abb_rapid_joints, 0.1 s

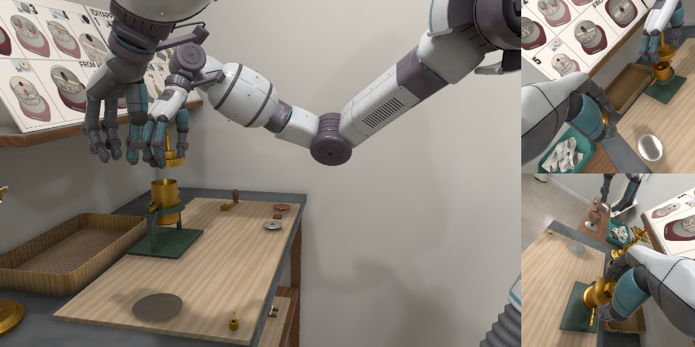R joints 55 36 -11 94 71 -96 -43, 719 -313 233, 0 -1 -100, 42 91 -1, 63, tips 22 16 153, 31 99 155, 6 100 154. L joints 120 35 -107 106 69 -50 48, 725 -12 303, 0 0 -100, -83 55 0, 30, tips 21 -32 153, 30 -83 155, 5 -83 154. Torso joints 511. Base. Camera 476 667 433, 2 -97 -24, -100 -2 0
T_ROB_R: MoveAbsJ [54.6,36.3,-11.0,93.7,71.3,-96.1,-42.6], vmax, fine, tool0;
T_ROB_R: g_MoveTo 63.1;
T_ROB_R: Set_thumb [21.8,16.3,153.3];
T_ROB_R: Set_index [30.7,99.4,154.6];
T_ROB_R: Set_middle [5.9,100.4,154.5];
T_ROB_L: MoveAbsJ [120.2,35.4,-106.5,106.4,69.2,-49.8,48.0], vmax, fine, tool0;
T_ROB_L: g_MoveTo 30.4;
T_ROB_L: Set_thumb [21.2,-32.3,153.3];
T_ROB_L: Set_index [29.8,-83.1,154.7];
T_ROB_L: Set_middle [5.3,-83.2,154.3];
Set_torso [510.8];
Set_base [0.0,0.0,0.0];

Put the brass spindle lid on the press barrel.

T_ROB_R: MoveAbsJ [56.0,34.7,-12.8,90.4,71.8,-95.8,-46.5], vmax, fine, tool0;
T_ROB_R: g_MoveTo 48.3;
T_ROB_R: Set_thumb [23.7,45.3,148.3];
T_ROB_R: Set_index [29.8,79.5,151.7];
T_ROB_R: Set_middle [6.4,89.1,152.5];
T_ROB_L: MoveAbsJ [120.2,35.4,-106.5,106.4,69.1,-49.8,48.1], vmax, fine, tool0;
T_ROB_L: g_MoveTo 30.2;
T_ROB_L: Set_thumb [21.3,-32.2,153.3];
T_ROB_L: Set_index [29.8,-82.8,154.9];
T_ROB_L: Set_middle [5.4,-82.7,154.2];
Set_base [0.1,0.2,0.0];
